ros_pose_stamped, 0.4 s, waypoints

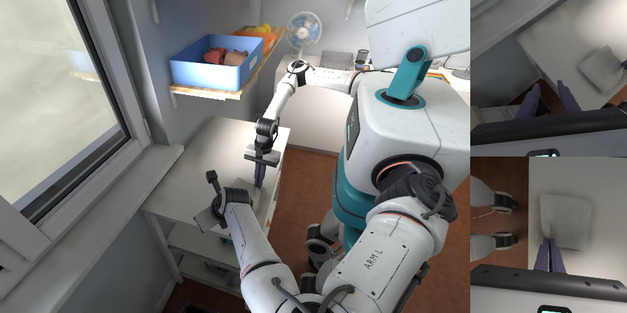R 395 -50 826, 2 16 -99, 100 -10 0, 4. L 489 217 917, 45 -27 -85, -52 -85 -1, 44. Base. Camera 254 578 1545, 27 -70 -66, -94 -34 -2
right_pose: {position: {x: 0.3947, y: -0.0498, z: 0.8264}, orientation: {x: -0.738, y: -0.670, z: -0.061, w: 0.054}}
right_gripper: {position: 0.0038}
left_pose: {position: {x: 0.4888, y: 0.2171, z: 0.9169}, orientation: {x: 0.925, y: -0.262, z: 0.265, w: 0.072}}
left_gripper: {position: 0.0437}
base: {forward: 0.0000, left: 0.0000, turn_left: 0.000}

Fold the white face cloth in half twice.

right_pose: {position: {x: 0.3933, y: -0.0518, z: 0.8280}, orientation: {x: -0.737, y: -0.670, z: -0.063, w: 0.059}}
right_gripper: {position: 0.0000}
left_pose: {position: {x: 0.4886, y: 0.2173, z: 0.9169}, orientation: {x: 0.925, y: -0.261, z: 0.265, w: 0.072}}
